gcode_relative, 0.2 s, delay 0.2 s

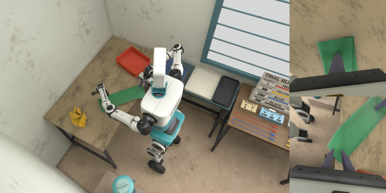R 364 -227 860, 22 21 -95, 98 -3 22, 31. L 589 55 818, 0 0 -100, 79 -62 0, 0. Base. Camera -298 722 2596, 29 -43 -85, -86 -50 -4

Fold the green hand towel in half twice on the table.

T1 G91 G1 X-4.4 Y-4.8 Z1.1 A0.9 B-3.0 C6.3 S38.7
